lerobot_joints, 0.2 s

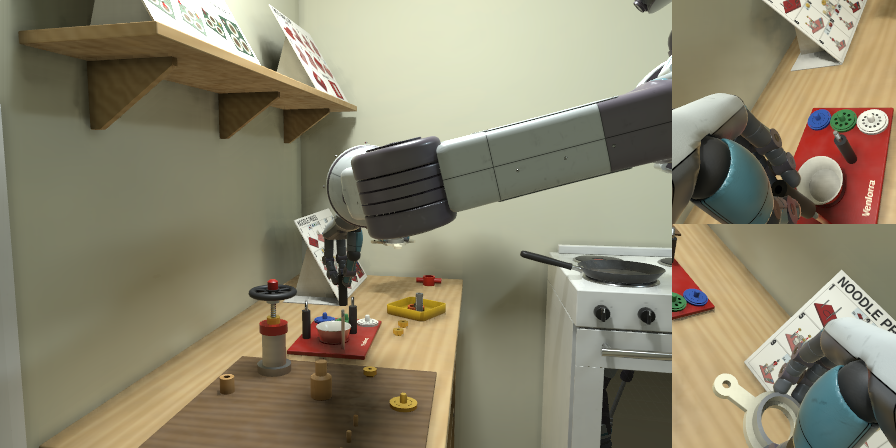R joints 79 67 -62 66 104 -59 -43, 762 -620 204, 0 0 -100, 84 54 0, 54, tips 21 19 153, 34 92 154, 9 95 155. L joints 91 29 -85 98 54 -59 38, 730 -79 185, 0 0 -100, -79 61 0, 9, tips 21 -42 153, 34 -70 154, 9 -72 154. Torso joints 524. Base. Camera 281 1089 457, 37 -92 -12, -93 -37 -1
{"right_j1.pos": 78.6, "right_j2.pos": 67.1, "right_j3.pos": -61.8, "right_j4.pos": 66.3, "right_j5.pos": 103.9, "right_j6.pos": -58.7, "right_j7.pos": -43.3, "right_grip.pos": 45, "right_thumb_x.pos": 21.4, "right_thumb_y.pos": 19.4, "right_thumb_z.pos": 153.3, "right_index_x.pos": 33.7, "right_index_y.pos": 91.6, "right_index_z.pos": 154.4, "right_middle_x.pos": 8.6, "right_middle_y.pos": 95.4, "right_middle_z.pos": 154.5, "left_j1.pos": 90.7, "left_j2.pos": 28.6, "left_j3.pos": -84.9, "left_j4.pos": 98.1, "left_j5.pos": 54.3, "left_j6.pos": -58.6, "left_j7.pos": 37.8, "left_grip.pos": 7, "left_thumb_x.pos": 21.3, "left_thumb_y.pos": -41.8, "left_thumb_z.pos": 153.0, "left_index_x.pos": 33.9, "left_index_y.pos": -70.0, "left_index_z.pos": 154.0, "left_middle_x.pos": 9.1, "left_middle_y.pos": -72.1, "left_middle_z.pos": 154.3, "t1.pos": 523.8, "forward.pos": 0.0, "left.pos": 0.0, "turn_left.pos": 0.0}

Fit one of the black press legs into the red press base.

{"right_j1.pos": 78.6, "right_j2.pos": 67.1, "right_j3.pos": -61.8, "right_j4.pos": 66.3, "right_j5.pos": 103.9, "right_j6.pos": -58.8, "right_j7.pos": -43.2, "right_grip.pos": 33, "right_thumb_x.pos": 21.7, "right_thumb_y.pos": 36.5, "right_thumb_z.pos": 151.2, "right_index_x.pos": 33.1, "right_index_y.pos": 84.7, "right_index_z.pos": 153.4, "right_middle_x.pos": 8.8, "right_middle_y.pos": 84.9, "right_middle_z.pos": 151.6, "left_j1.pos": 90.4, "left_j2.pos": 28.7, "left_j3.pos": -84.9, "left_j4.pos": 98.2, "left_j5.pos": 54.1, "left_j6.pos": -58.4, "left_j7.pos": 37.9, "left_grip.pos": 0, "left_thumb_x.pos": 22.4, "left_thumb_y.pos": -55.1, "left_thumb_z.pos": 149.0, "left_index_x.pos": 32.3, "left_index_y.pos": -63.9, "left_index_z.pos": 152.1, "left_middle_x.pos": 8.4, "left_middle_y.pos": -65.4, "left_middle_z.pos": 151.4, "t1.pos": 523.8, "forward.pos": 0.1, "left.pos": 0.1, "turn_left.pos": 0.0}
